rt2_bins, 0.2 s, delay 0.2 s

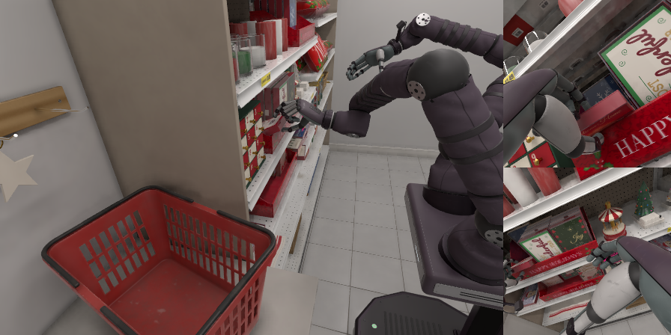R 370 -422 442, 30 76 -57, 90 -42 -9, 114, tips 15 -24 137, 21 109 141, 4 109 141, -13 110 136, -28 111 118. L 633 -102 346, 89 1 -46, -46 0 -89, 23, tips 15 -14 139, 15 -69 140, 7 -35 80, -9 -32 70, -22 -32 62. Camera 391 808 694, 33 -81 -49, -94 -33 -8

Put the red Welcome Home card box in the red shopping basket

0 128 128 128 128 128 128 0 128 128 128 128 128 128 128 128 128 128 128 128 128 128 128 129 128 128 127 127 128 222 128 128 128 128 129 128 128 128 129 128 128 129 128 128 128
